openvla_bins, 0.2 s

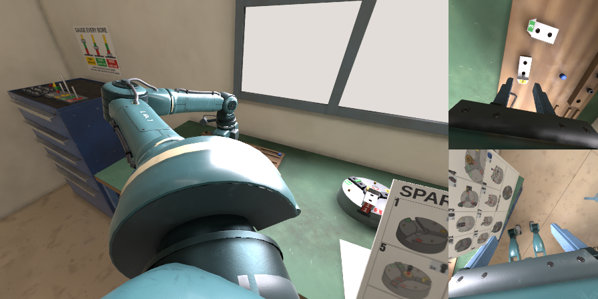R 452 175 19, 0 83 56, 18 55 -82, 110. L 7 19 705, 1 83 55, 48 -49 73, 42. Base. Head 80 34. Camera 488, 0 -83 -56

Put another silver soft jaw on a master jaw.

128 128 128 128 128 128 255 116 129 136 128 118 121 97 128 128 128 128 128
